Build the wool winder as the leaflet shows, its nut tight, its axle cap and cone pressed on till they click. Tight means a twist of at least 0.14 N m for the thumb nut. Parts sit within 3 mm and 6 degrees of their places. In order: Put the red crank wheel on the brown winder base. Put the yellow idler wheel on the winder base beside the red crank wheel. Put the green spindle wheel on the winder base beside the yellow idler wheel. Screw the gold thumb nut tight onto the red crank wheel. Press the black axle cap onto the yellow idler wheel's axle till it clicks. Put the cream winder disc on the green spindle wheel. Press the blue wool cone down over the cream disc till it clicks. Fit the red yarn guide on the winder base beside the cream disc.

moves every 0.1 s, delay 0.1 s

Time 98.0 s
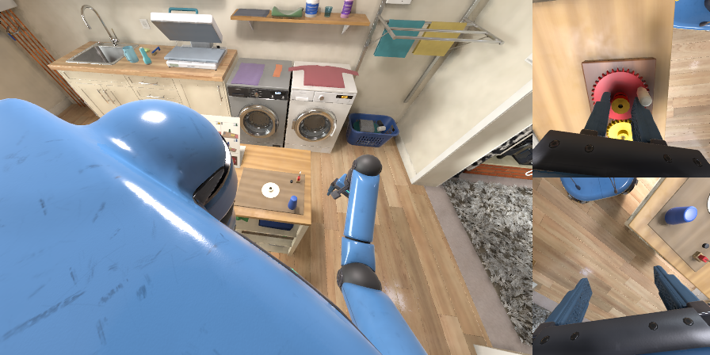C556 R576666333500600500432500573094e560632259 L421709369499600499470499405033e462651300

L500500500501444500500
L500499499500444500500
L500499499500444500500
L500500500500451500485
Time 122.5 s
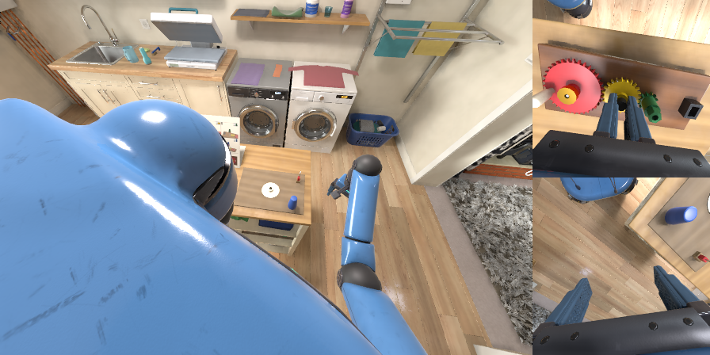C556 R576666333500600500432500573094e560632259 L403709373500600501402500518015e452647309

L500501500
L500501500
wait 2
L500503500
L500505500
L500507500
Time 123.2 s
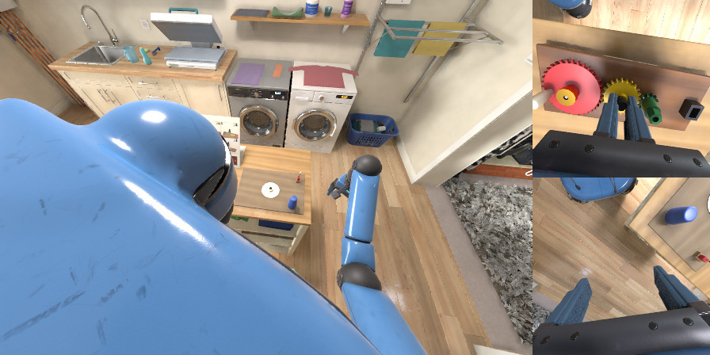C556 R576666333500600501432500573094e560632259 L403710373500600502402499518015e452647309

hold
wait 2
L500505500500500500515
L500503500500500500512
hold
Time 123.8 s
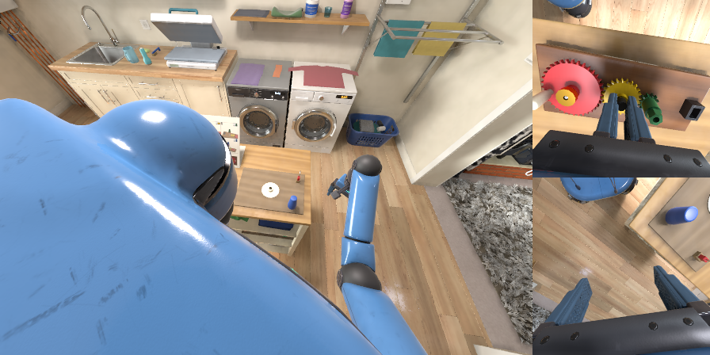C556 R576666333500600501432499573094e560632259 L403710373499600502402499518015e451647309

hold
hold
L500499499
hold
